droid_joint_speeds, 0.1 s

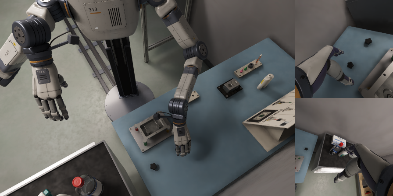R joints 85 32 -45 107 60 -115 53, 544 -154 551, 0 0 -100, 100 0 0, 96, tips 15 -12 123, 21 106 124, 4 106 125, -13 107 122, -28 104 102. L joints 30 33 -40 87 23 -61 36, 616 235 99, 0 0 -100, -100 -1 0, 96, tips 15 13 122, 21 -103 125, 4 -108 124, -12 -108 121, -28 -105 101. Torso joints 860. Base. Camera 907 81 1156, -47 4 -88, 15 99 -4

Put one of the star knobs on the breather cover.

[0.00, 0.00, 0.00, 0.00, 0.00, 0.00, 0.00, 0.00, 0.000, 0.000, 0.000, 0.000, 0.000, 0.000, 0.000, 0.000, 0.000, 0.000, 0.000, 0.000, 0.000, 0.000, 0.000, -0.01, -0.23, 0.11, -0.16, -0.49, -0.30, 0.62, 0.00, 0.004, -0.006, 0.012, 0.000, 0.000, 0.000, 0.000, 0.003, 0.011, 0.000, 0.000, 0.000, 0.000, 0.000, 0.000, 0.000, 0.000, 0.000, 0.00]
